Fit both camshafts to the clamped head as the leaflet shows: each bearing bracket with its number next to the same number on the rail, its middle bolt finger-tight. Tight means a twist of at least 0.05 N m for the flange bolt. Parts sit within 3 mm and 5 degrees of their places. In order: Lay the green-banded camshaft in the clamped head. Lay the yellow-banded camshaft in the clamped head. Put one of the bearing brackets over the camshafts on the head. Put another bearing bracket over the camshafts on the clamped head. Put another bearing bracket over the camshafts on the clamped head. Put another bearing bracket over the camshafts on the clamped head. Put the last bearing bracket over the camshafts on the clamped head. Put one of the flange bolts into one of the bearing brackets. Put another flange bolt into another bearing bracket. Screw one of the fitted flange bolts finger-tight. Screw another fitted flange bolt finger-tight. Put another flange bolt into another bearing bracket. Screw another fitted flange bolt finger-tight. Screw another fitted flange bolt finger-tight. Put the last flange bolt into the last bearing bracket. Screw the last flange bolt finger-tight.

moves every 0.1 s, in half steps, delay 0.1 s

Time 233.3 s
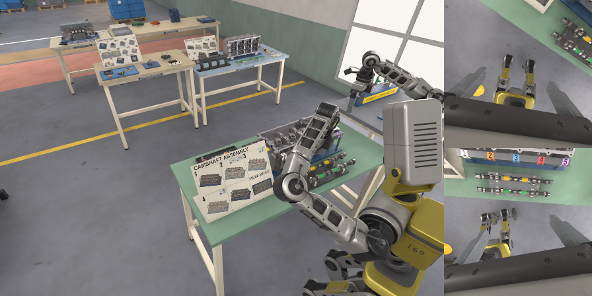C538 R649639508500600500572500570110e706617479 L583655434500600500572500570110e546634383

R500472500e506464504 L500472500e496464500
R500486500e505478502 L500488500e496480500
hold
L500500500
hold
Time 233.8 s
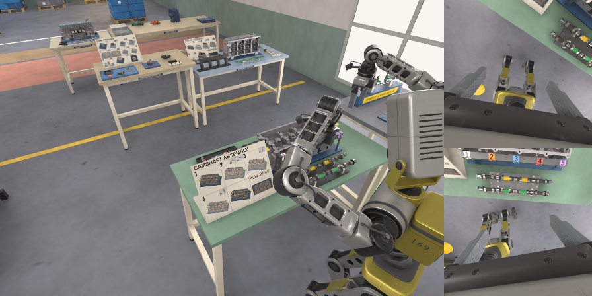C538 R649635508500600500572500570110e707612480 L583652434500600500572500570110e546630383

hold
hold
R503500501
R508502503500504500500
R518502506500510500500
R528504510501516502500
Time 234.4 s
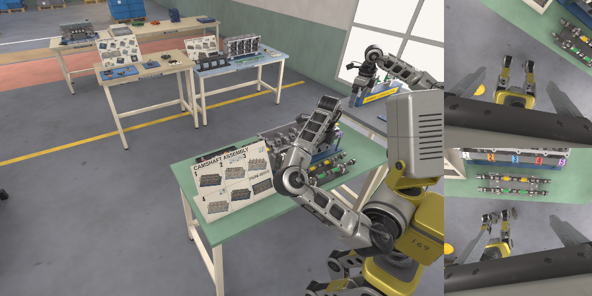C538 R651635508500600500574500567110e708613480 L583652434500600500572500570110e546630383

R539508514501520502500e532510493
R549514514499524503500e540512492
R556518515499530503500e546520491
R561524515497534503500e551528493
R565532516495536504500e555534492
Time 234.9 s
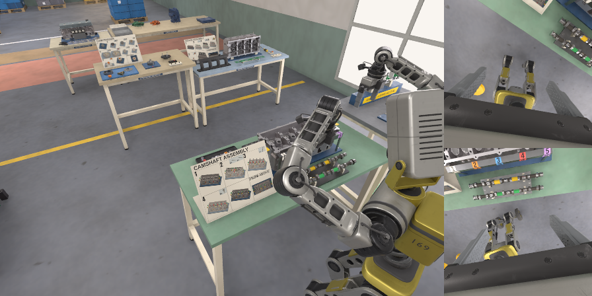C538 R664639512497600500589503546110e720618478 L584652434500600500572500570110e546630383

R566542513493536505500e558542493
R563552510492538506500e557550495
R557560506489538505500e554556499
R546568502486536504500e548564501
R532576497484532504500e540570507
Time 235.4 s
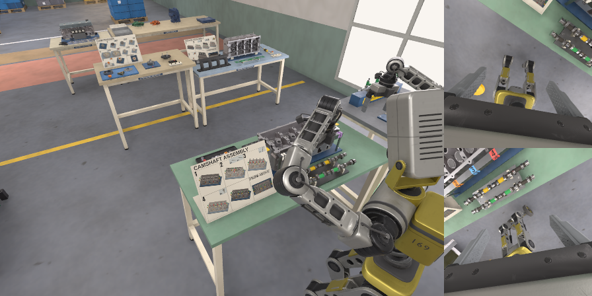C538 R680654514490599493599511512110e735633477 L584652434500600500572500570110e546630383

R517582493484528504500e533576512
R501582487484526503500e522578517
R483582481483520501500e509578522
R468578477485516500500e498576527
R453570470487510499500e487572531
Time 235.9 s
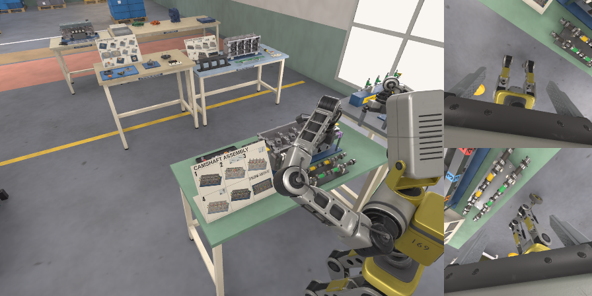C538 R678677510485597481598513488110e740654482 L584652434500600500572500570110e546630383

R442562466490506498500e475568539
R436554462494502496500e465562541
R430544458496500495500e456550540 Le499494498
R428536454499496494500e451536543
R423528448506494493500e439528546
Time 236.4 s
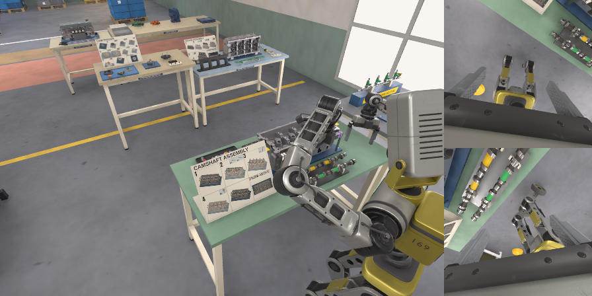C538 R664689502487596476598510485110e733667490 L584652434500600500572500570110e546629382

R430520449508492494500e438516539
R445514454510494493500e444508532
R453510455513494495500e443498529
R459506459513494495500e446492525
R465504463514494496500e452488520
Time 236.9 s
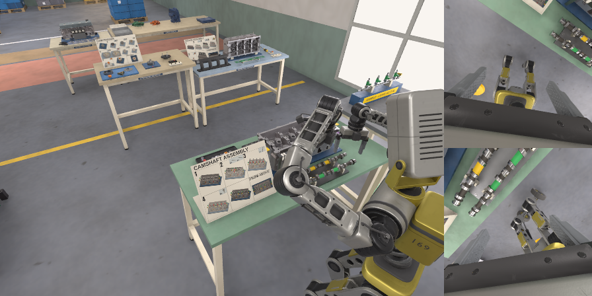C538 R646694487496599486600503493110e713670502 L584652434500600500572500570110e546630382

R471504469514494496500e455486517
R477504473514494496500e462484514
R484502478512496497500e470486511
R488500483508496499500e477486508
R493500488506498499500e483490505
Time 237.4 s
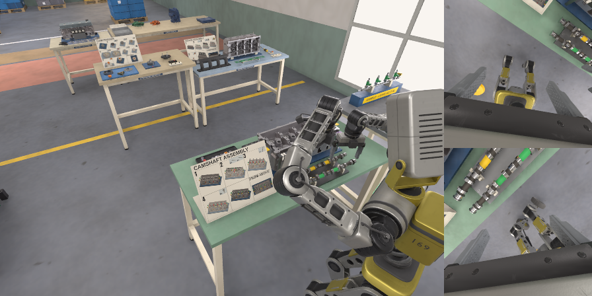C538 R641695480500600498600500498110e704667505 L583652434500600500572500570110e546630382

R495500493504500500500e488492503
R498502496502500499500e494498502
Re498500501
R500500500
hold
hold
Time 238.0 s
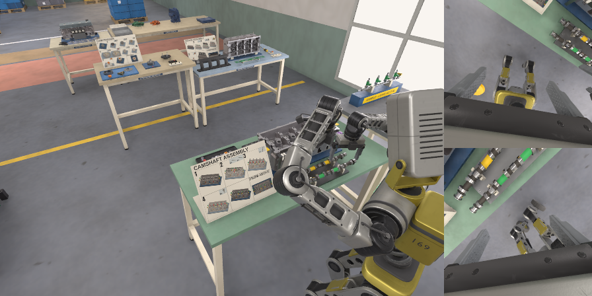C538 R640695479500600500600500498110e702666506 L584652434500600500572500570110e545629382

B502500496
B509500486
B517500471
R500502504 B526499457
L500500504 B533498446
B538498438
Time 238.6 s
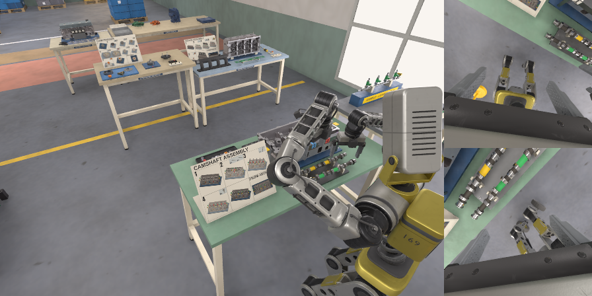C538 R644695487500600500599500488110e710666507 L583652447500600500578500562110e539629404

B541498431
R502500499 B544497427
B544497427
B542497430
B538497435
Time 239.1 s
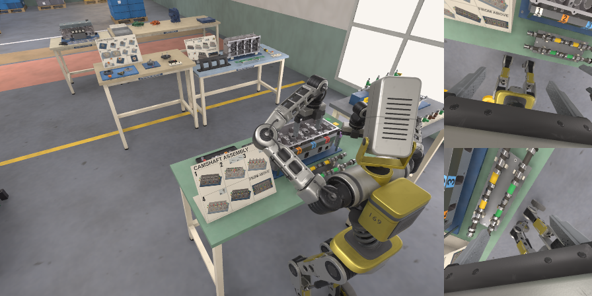C538 R657695504500600500593500462110e726666506 L588652483500600500592500539110e534629452

B534498443
R500500500 B527499454
B520499467
B511500481
R499498498 B505500496
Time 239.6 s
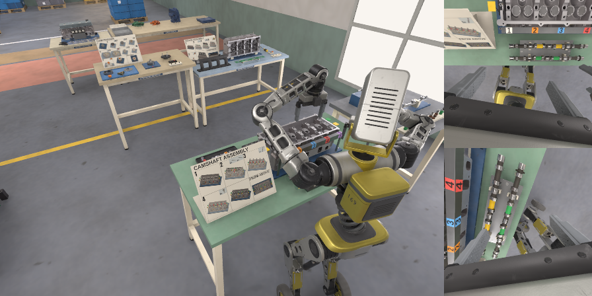C538 R669695514500600500585500447110e736666504 L597652505500600500597500522110e538629480

R497498499 L498500496 B506500511
B511500520
B512500519
hold
hold
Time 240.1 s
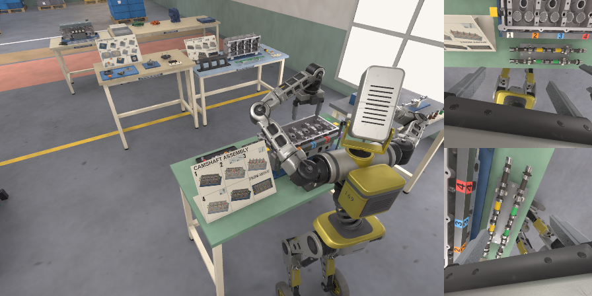C538 R663695520500600500587500450110e731666513 L592652508500600500596500527110e534629480

hold
hold
hold
hold
hold
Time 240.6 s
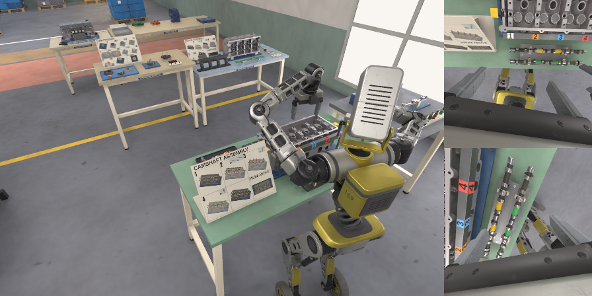C538 R664695520500600500587500450110e731666512 L593652507500600500596500526110e534629480

R509508505500504500460 L508528492500484500460e492498492
R519518509500508500460e522498480 L515558485500466500460e485502489
R529526512500514500460e532494469 L518578477500452500460
R536532513500518500464 L519590472500446500464
R537540515500520500500 L522598469500442500500
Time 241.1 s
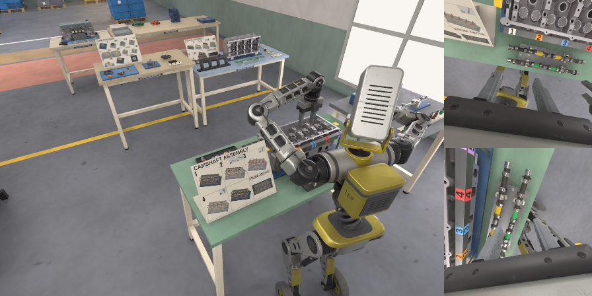C538 R668699521500600500582500443038e737666506 L596665503500600500586500552038e531631478

R535546516500522500500 L525600467499440498500
R530550515500522500500 L525596467499440498500
R523554514500522500500 L522592471500440500500e506508508
R518558512502524499500 L521592472500440500500e512506512
R517560508502524499500 L521592474500440500500e517510519
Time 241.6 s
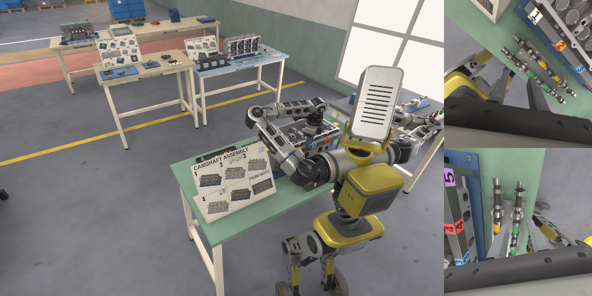C538 R676713525500600499569500428034e743669498 L602692495499600500545500589034e532634481

R510562504500522500500 L518596477499440498500e520518526
R505562502501520502500 L514600483502440499500
R503556501501520502500 L507600486502440499500
R501550497500518500500 L501598487500440500500
R499542498500514500500 L499592492499444498500
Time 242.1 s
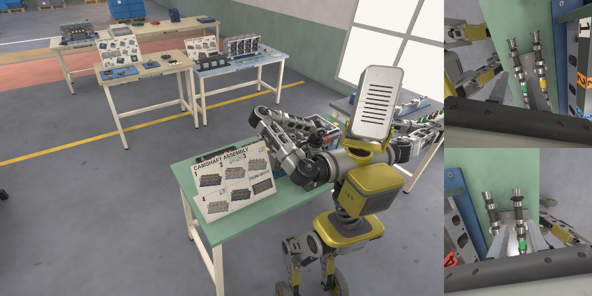C538 R679729526500600500553500415034e744672496 L606718489500600500491500600034e538642489

R499534498500512500500 L498586496500448500500
R499524498500508500500 L499566498500460500500
R498516501502506499500 L501542502502474499500
R498508501 L501520502502486499500e506506504
hold
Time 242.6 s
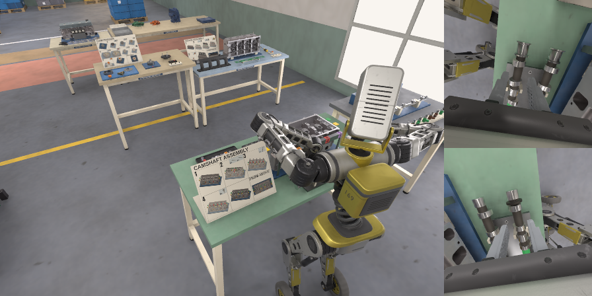C538 R678736526500600500546500411034e744674496 L606736489500600500456500590034e540650493

L500500500
hold
R500502500 L501502502
R500516500 L503516501
R500532500 L507532501
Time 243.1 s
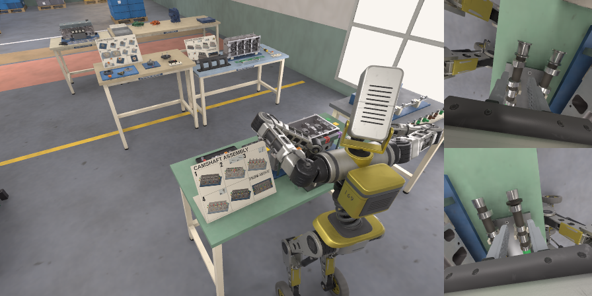C538 R678738526500600500545500411034e744674496 L606738489500600500455500589034e541651493

R500538500 L507540501
R502536499 L505540502
R502532499 L503532503
R500528500498500501500 L501524502
R500516500 L500514500
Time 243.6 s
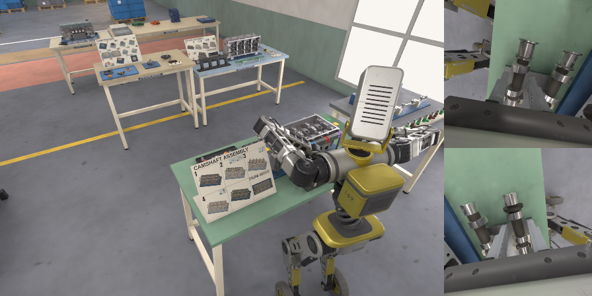C538 R679747526500600500545500411034e743677497 L607747489500600500455500589034e544658496

L500504500
hold
hold
R500500500500500500466 L500500500500500500466
hold
hold
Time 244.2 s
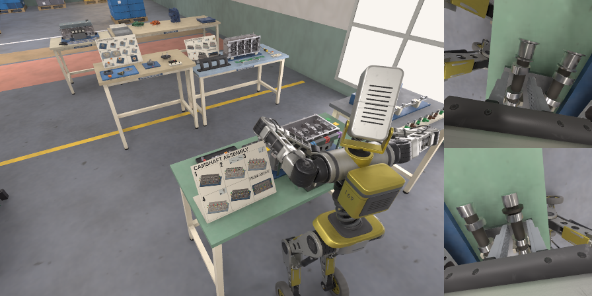C538 R679748526500600499546500411020e743677497 L607748490500600500455500589020e544658496

hold
R500496500 L500496500
R500478500 L499480498
R501456502 L497458499
R498438510 L494442507
R495430519 L489434515
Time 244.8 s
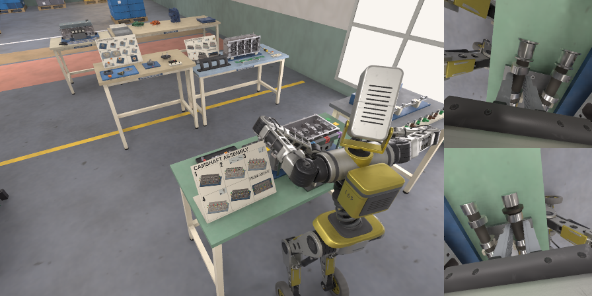C538 R679742526500600499546499411020e743676497 L607743490500600500455500589020e542654494

R486418534 L482422529e473446472
R479406548 L478410540
R478400551 L475406548
R478402551 L470406552
R473408555 L468410557
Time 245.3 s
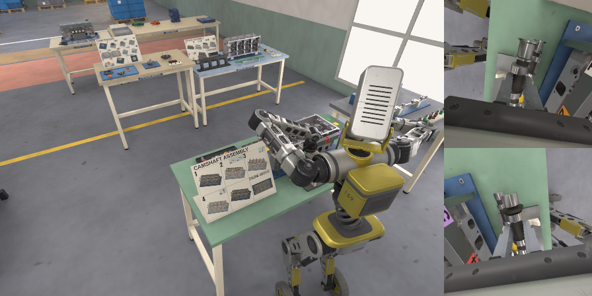C538 R674720536500600499545499411020e737673506 L602721500500600500455500589020e534641486

R468416562e454476550 L467416564
R460432574 L460436576
R455450584e435472556 L454452585
R452472592e431472551 L450474591e497510499
R452480597e425478547 L448486596e504510509
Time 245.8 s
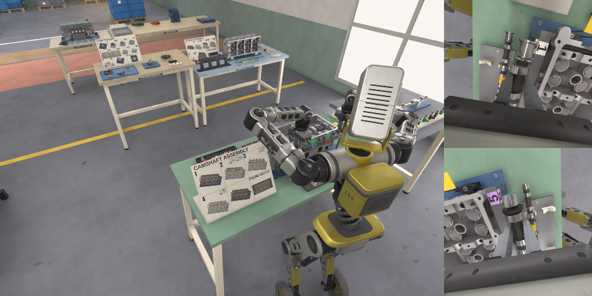C538 R665704553500600498545499411020e725668518 L593705517500600500455500589020e531639483

R451488595e420486543 L448492596e509514516
R450494593e415488536 L447496594e517516519
R454494591 L450494591e525516522
R457494588 L454492585e528516525
R466504573 L463502570e528518525
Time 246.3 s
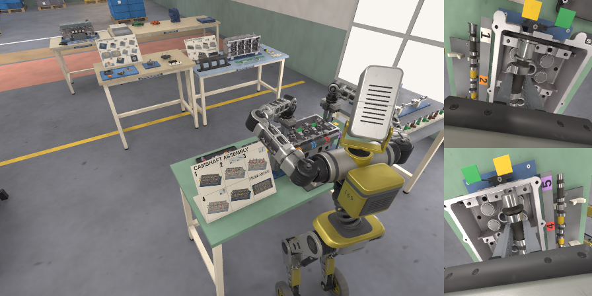C538 R651703581500600498545498411020e696663530 L579703545501600499456501590020e536644489

R474516557 L471514554e525520522
R486528534 L484524529e514518513
R496532515 L493526509e505514507
R502522506 L500516500e499508503
Le498502501
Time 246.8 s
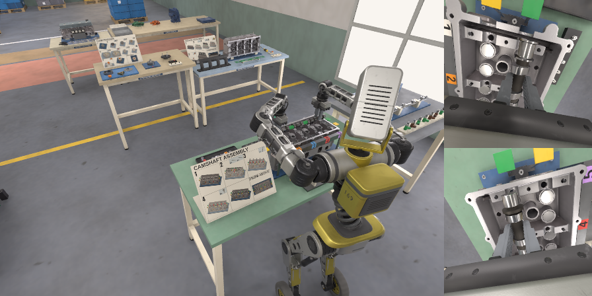C538 R645710591499600498546499411020e685664532 L574710555500600500455500589020e539649492

hold
hold
R504502498 L501500497
R506508498 L503508497
R506514498 L503512497
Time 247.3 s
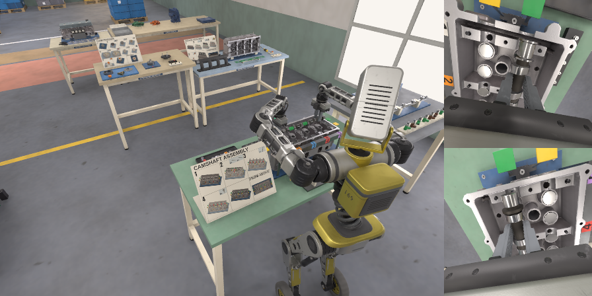C538 R645710591499600499546499411020e685665532 L574711555500600500455500589020e539650492

R504514498 L502512499
R503516497 L501514497
R501516497 L501514497
R502514499 L501510497
R503510501 L502506499
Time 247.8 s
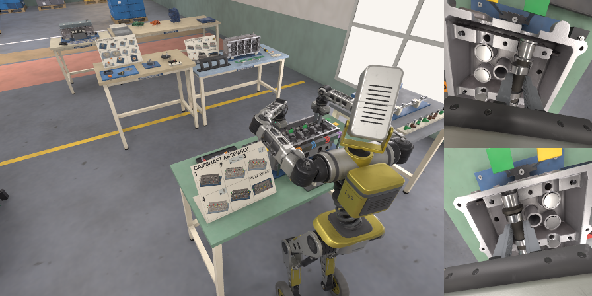C538 R646716591499600499546499411020e686668532 L574717555500600500455500589020e538653492

R502508499 L502504499
R502506499 L501502497
R502504499 L499500498
hold
hold
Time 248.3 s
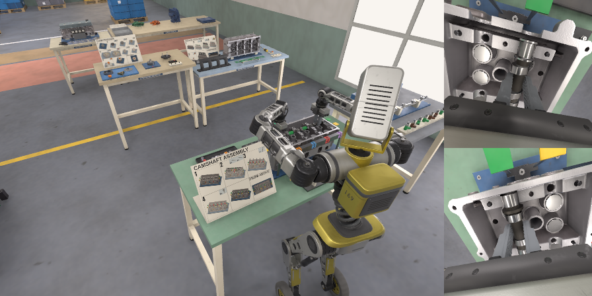C538 R646718591499600499546500411020e687669531 L574718554500600500455500589020e539653493

R500496500500500500500 L500496500500500500500
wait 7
R500500500500500500515 L500500500500500500515
R500500500500500500514 L500500500500500500514
hold
hold
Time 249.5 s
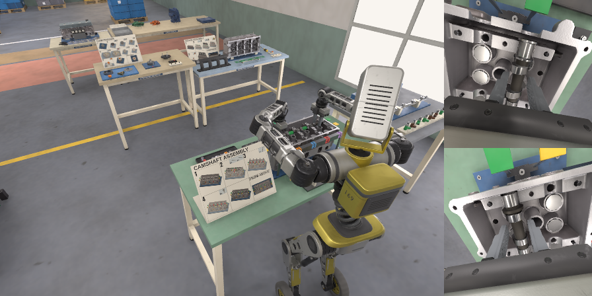C538 R646718591499600499546500411034e686668532 L574718555500600500455500589034e539653493

R501494497 L502494499
R501466497501500497500 L502468499
R503440492 L508442492
R517438462 L523438457
R536450430 L538452421
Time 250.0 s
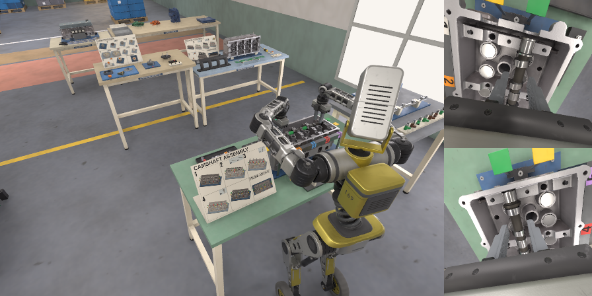C538 R647708587500600500546500411034e691664531 L577709551500600500455500589034e537648491

R550470409 L548470403
R556486398 L550488398
R558498391 L551500396e481476476
R556502387 L554506392e488478481
R556510387 L556512391e496484491
